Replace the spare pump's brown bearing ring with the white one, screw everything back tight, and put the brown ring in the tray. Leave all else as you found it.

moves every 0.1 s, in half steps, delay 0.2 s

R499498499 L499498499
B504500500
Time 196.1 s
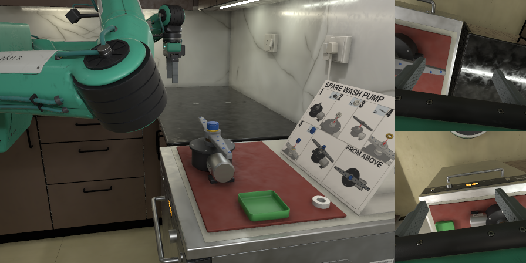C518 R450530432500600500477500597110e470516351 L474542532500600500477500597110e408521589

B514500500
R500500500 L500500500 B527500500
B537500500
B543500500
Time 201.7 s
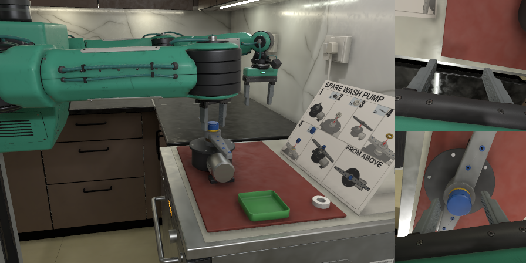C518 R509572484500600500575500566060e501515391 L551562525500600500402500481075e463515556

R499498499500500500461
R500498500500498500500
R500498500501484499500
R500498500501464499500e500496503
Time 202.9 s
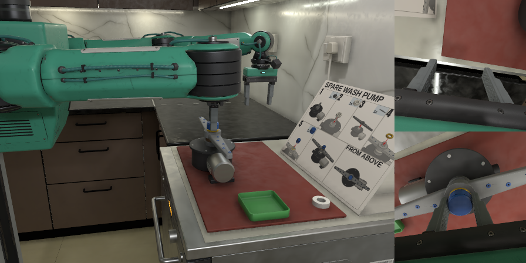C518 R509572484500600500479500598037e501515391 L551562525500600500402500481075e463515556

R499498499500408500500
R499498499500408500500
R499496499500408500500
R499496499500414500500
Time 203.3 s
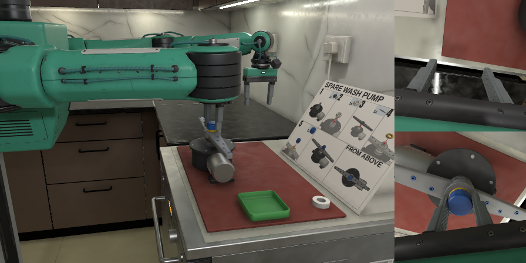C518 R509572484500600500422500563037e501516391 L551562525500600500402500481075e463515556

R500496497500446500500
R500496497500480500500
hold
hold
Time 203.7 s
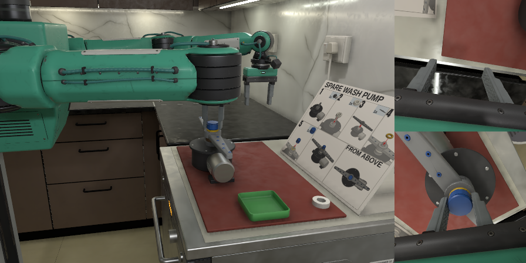C518 R509572484500600500403500526037e501517391 L551562525500600500402500481075e463515556

R499498499500500500500
hold
hold
hold
R499498499500500500500
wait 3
R499498499500500500514
hold
hold
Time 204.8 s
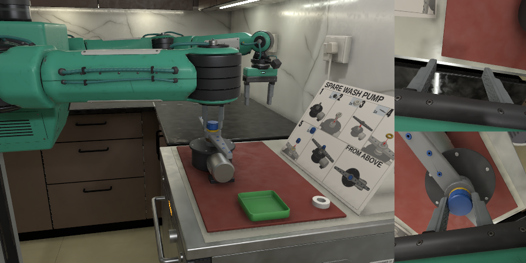C518 R509572484500600500403500525040e501517391 L551562525500600500402500481075e463515556

hold
hold
R497498500500530500500
R499498499500574500500
R499498499500602500500
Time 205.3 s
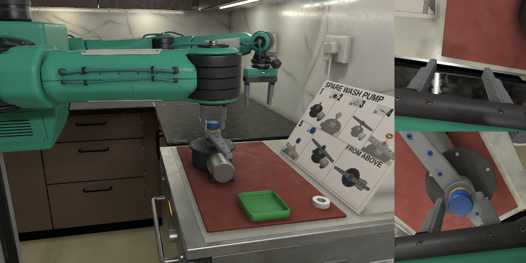C518 R509572484500600500406500533051e501517391 L551562525500600500402500481075e463515556

R497498497500610500500
R497498500500610500500
R497498500500612500500
R497498500500612500500
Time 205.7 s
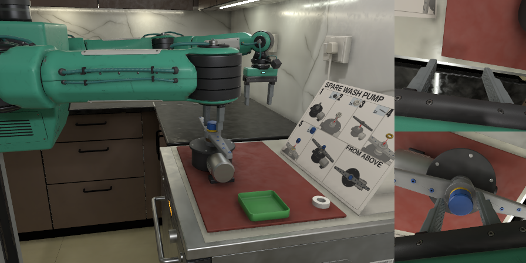C518 R509572484500600500456500590051e501517391 L551562525500600500402500481075e463515556

R499498499500610500500
R499498499501610499500
R499498499501612499500e500492503
R497498500500612500500
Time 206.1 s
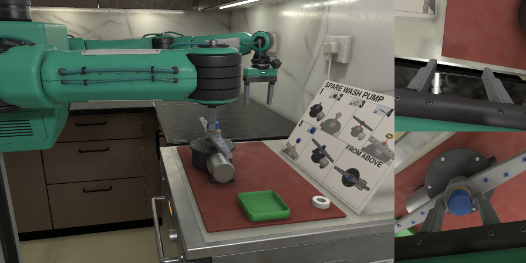C518 R509572484500600500536500593051e501517391 L551562525500600500402500481075e463515556

R497496500500610500500
R499498499500610500500
R499498499500610500500
R497498497500610500500
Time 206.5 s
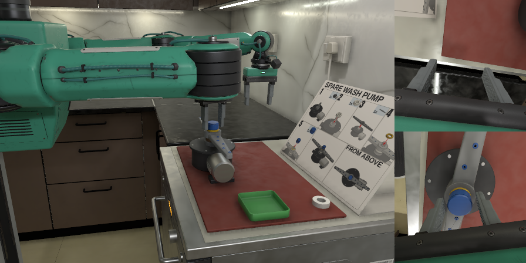C518 R509571484500600500593500537051e501515391 L551562525500600500402500481075e463515556

R499498499500610500500
R499498499500610500500
R497498500500612500500
R499498499500612500500e500492506
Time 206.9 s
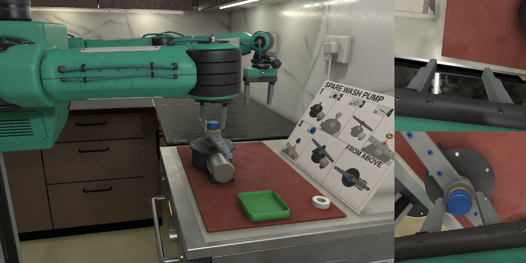C518 R509571484499600500591500458051e501515391 L551562525500600500402500481075e463515556

R499498499499610499500
R499496499499610499500
R497498500500610500500
R497498500500612500500
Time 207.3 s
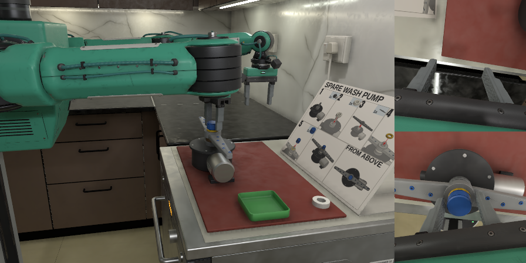C518 R509571484500600500531500405051e501513391 L551562525500600500402500481075e463515556

R497498500500610500500
R497498500500610500500
R496498499500610500500
R497496497500610500500
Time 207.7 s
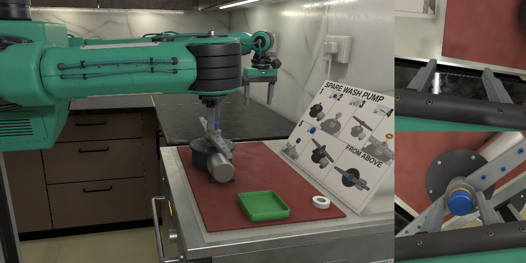C518 R509571484500600500451500413051e501513391 L551562525500600500402500481075e463515556

R499496499500610500500e499488504
R499498499500582500500
R497498500500538500500
R497498500500510500500
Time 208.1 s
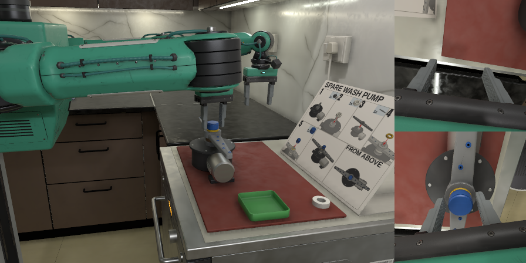C518 R509571484500600500405500468051e501511391 L551562525500600500402500481075e463515556

R497498500500500500460
R499498499500500500460
R499498499500500500460
R500498500500500500490
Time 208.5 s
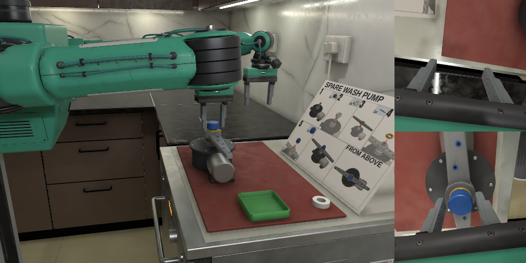C518 R509571484500600500404500472037e501511391 L551562525500600500402500481075e463515556

R499498499500498500490
R500498500500470500490
R500498500500428500500
R500498500501400499500
R500498500500390500500
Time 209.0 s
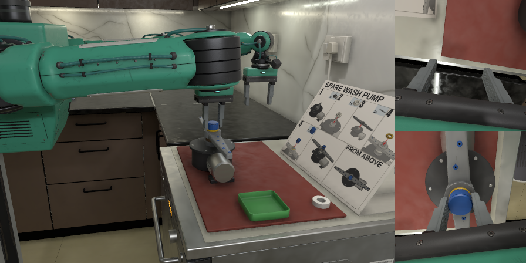C518 R509571484500600500409500458037e501511391 L551562525500600500402500481075e463515556

R500498500500388500500
R499498499501388499500
R499498499501388499500
R499500499500390500500
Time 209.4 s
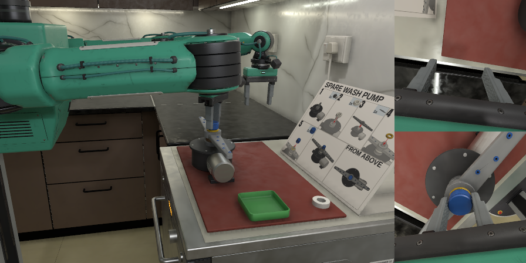C518 R509571484500600500468500405037e501513391 L551562525500600500402500481075e463515556

R499500499500390500500
R499498499501390499500
R499498499500388500500e500502497
R500498497500388500500
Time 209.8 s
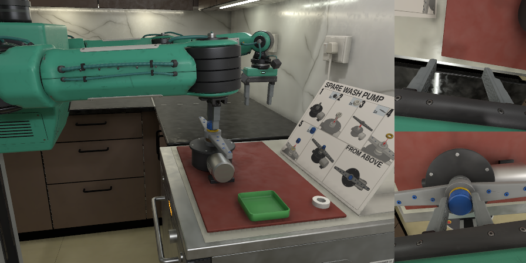C518 R509571484500600500547500412037e501514391 L551562525500600500402500481075e463515556

R499498496500390500500
R499500496500390500500
R500500497500390500500
R500500497500390500500
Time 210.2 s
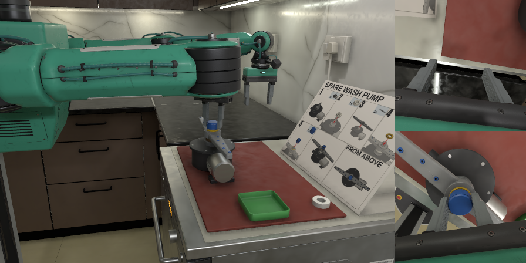C518 R509571484500600500597500474037e501515391 L551562525500600500402500481075e463515556

R500498497500390500500
R500498497500390500500
R500498497500390500500
R500498497500390500500
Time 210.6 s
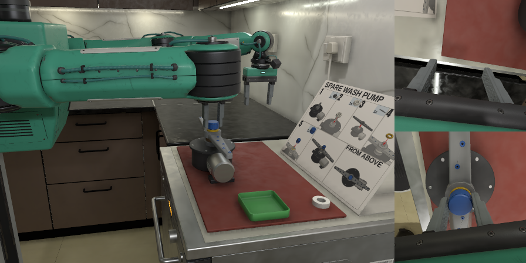C518 R509571484500600500585500553037e501516391 L551562525500600500402500481075e463515556

R500498497500388500500e500496503
R500498497500390500500
R500498497500390500500
R500498497499390499500
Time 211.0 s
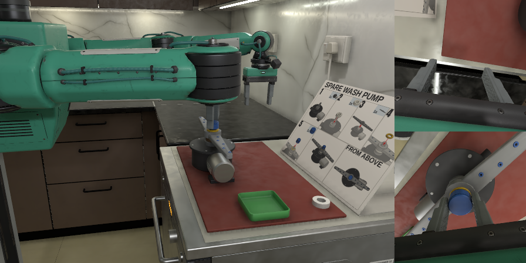C518 R508571484500600500519500598037e501516391 L551562525500600500402500481075e463515556

R501498499499390499500
R501498499500388500500
R501498499499390499500
R500498500499390499500
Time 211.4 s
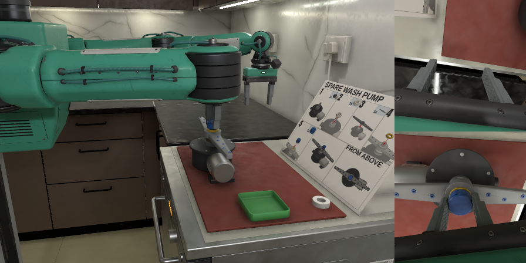C518 R508570484500600500441500581037e501517391 L551562525500600500402500481075e463515556

R499498499500418500500
R499498499501462499500
hold
hold
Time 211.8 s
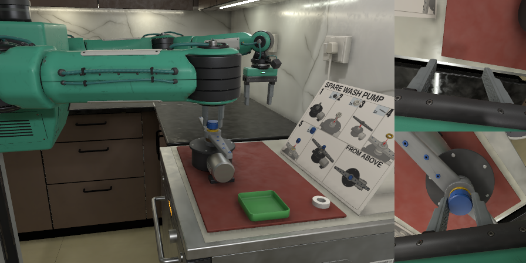C518 R508570484500600500404500527037e501517391 L551562525500600500402500481075e463515556

R499498499499500499514
hold
hold
hold
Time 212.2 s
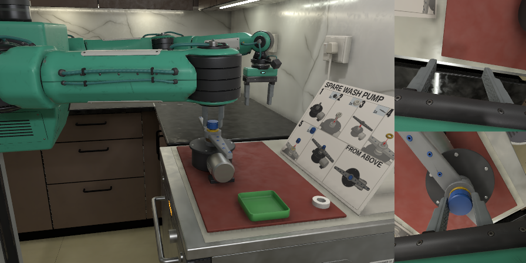C518 R509570484500600500404500526050e501517391 L551562525500600500402500481075e463515556

R497498500500510500500
R499500501500550500500
R500500500501588499500
R499500499501606499500
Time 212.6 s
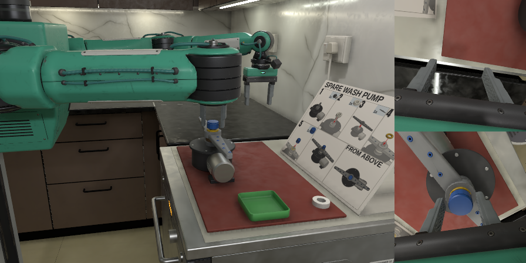C518 R509570484500600499406500533051e501517392 L551562525500600500402500481075e463515556

R497498497500610500500e500496503
R497498500500610500500
R497496500500610500500
R497498500501610501500
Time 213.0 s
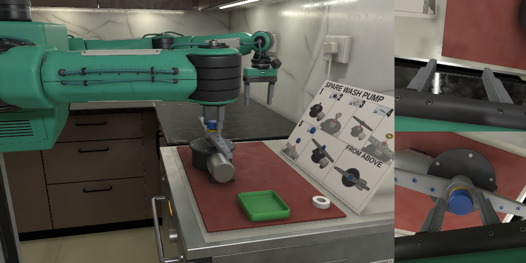C518 R509571484500600499457501590051e501516391 L551562525500600500402500481075e463515556

R499498499501610499500
R499498499500612500500
R499498499500610500500
R497498500500612500500e500494506
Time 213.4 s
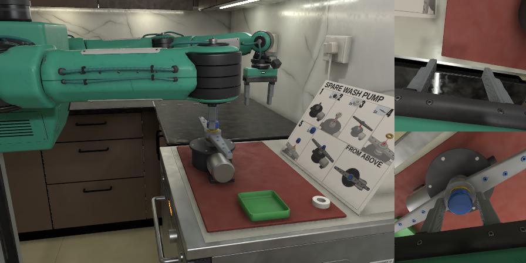C518 R509571484500600500536500593051e501516391 L551562525500600500402500481075e463515556

R497498500500610500500
R499498499501610499500
R499498499501610499500
R499498499500612500500
